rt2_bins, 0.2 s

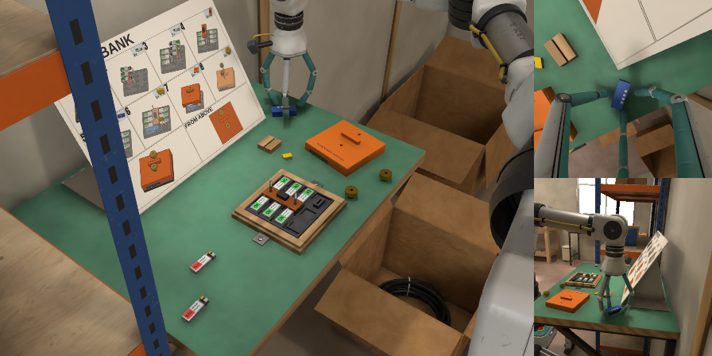R 622 -493 865, 0 0 -100, 43 -90 0, 50, tips 0 -32 200, 27 16 199, -27 16 199. Camera 94 429 1582, 40 -63 -66, -85 -53 -1

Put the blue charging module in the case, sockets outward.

0 127 129 128 128 128 114 182 128 128 128 128 128 128 128 128 128
